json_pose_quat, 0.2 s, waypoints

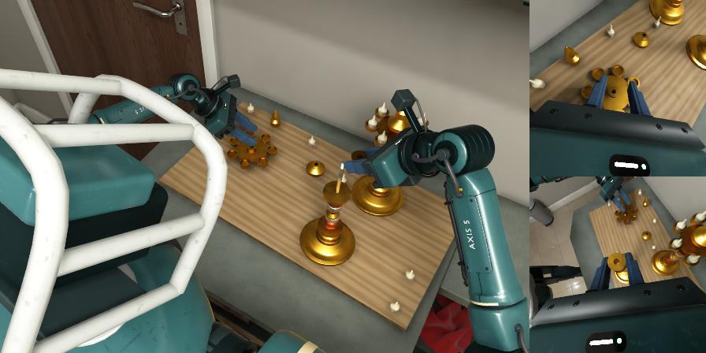R 483 -122 313, 17 69 -71, 97 -25 0, 27. L 623 196 80, 36 -61 -70, -86 -50 0, 37. Base. Camera -52 -268 927, 53 33 -78, 53 -85 0
{"right": {"position": [0.483, -0.122, 0.313], "rotation": [0.236, -0.731, -0.565, -0.302], "gripper": 0.027}, "left": {"position": [0.623, 0.196, 0.080], "rotation": [0.190, 0.800, -0.460, 0.334], "gripper": 0.037}, "base": [0.000, 0.000, 0.000]}

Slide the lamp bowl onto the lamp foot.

{"right": {"position": [0.489, -0.100, 0.311], "rotation": [0.236, -0.731, -0.564, -0.302], "gripper": 0.015}, "left": {"position": [0.623, 0.196, 0.079]}}
